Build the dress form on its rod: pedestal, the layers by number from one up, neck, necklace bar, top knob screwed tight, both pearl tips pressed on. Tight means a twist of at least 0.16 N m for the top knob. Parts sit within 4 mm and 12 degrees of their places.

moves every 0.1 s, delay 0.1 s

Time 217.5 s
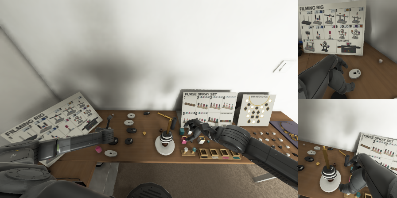C540 R553621321453588506514501599044t515507625i515586625m507544574r490540566l478539559e629585239 L422666351505585553599502489033t515487624i515421625m506457574r490460566l479461560e387594283 E515542

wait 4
L501499500
hold
hold
hold
L497506508500502500500t500498500i500501500e503505498
L494513516500503500500t500493500i500506500m500500499r500500499l500500499e505510497
L492520520500504500500t500498500i500502500m500499500r499500500l501500500e507512498
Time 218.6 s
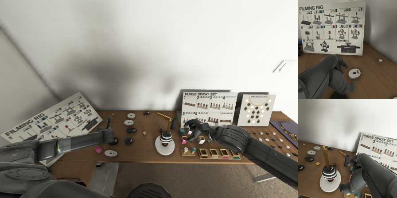C540 R553621321453588506514501599044t515507625i515586625m507544574r490540566l478539559e629585239 L421668353505585553599502487032t515486624i515421625m506457574r490460566l479461560e388596282 E515542

L493521517500503500500t500495500i500505500r500500499
L495521510500502500500t500501500i500499500m500500501r500500501l500500501
L498517503
L500511499
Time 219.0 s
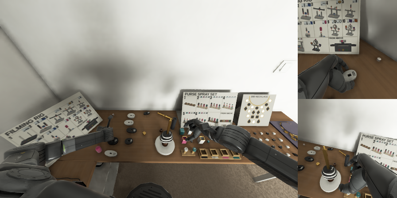C541 R553621321453588506514501599044t515507625i515586625m507544574r490540566l478539559e629585239 L419677358508585553599501484028t515483625i515424625m506456574r490460566l479461560e391600282 E515542

hold
Lt499500500
Lt498500500
hold
Lt499495500i500504500
hold
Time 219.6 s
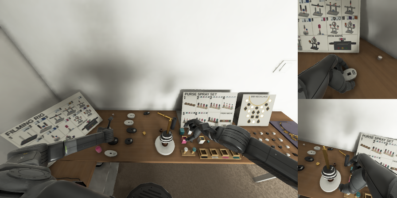C540 R553621321453588506514501599044t515507625i515586625m507544574r490540566l478539559e629585239 L419678358507584553599501484028t516483625i515424625m506456575r490460567l478461560e391600282 E515542

hold
Lt498495500i499504500
Lt498495500i499504500
Lt498495500i500505500
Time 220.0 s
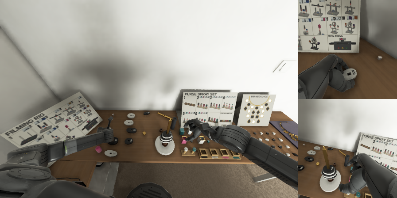C540 R553621321453588506514501599044t515507625i515586625m507544574r490540566l478539559e629585239 L419678359507584553599502484022t516479625i515427625m506457575r490460567l478461560e391600282 E515542

Lt498494500i500505500
Lt499495499r500500499
L502494499499501500500t499488497i501511498m500500497r500500497l501499498
L505481498499503500500t500481495i502519495
L512465497500507500500t501483495i502518495m500500497r500500497l501500497
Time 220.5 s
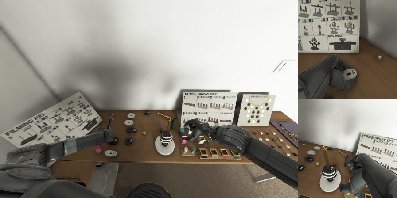C541 R553621321453588506514501599044t515507625i515586625m507544574r490540566l478539559e629585239 L420675358508585552598501482019t515476624i515428626m507456572r490460564l479460558e390599282 E515542

L522454496500512500500t501490497i502511497m500500497r500500497l501500497
L531451494500516500500t501488497i502513497m500500497r500500497
L537453492500517500500t501485497i502514497m500500497r500500497l500500498
L539456490500517500500t502483496i502516496m500500497r500500497l500500498
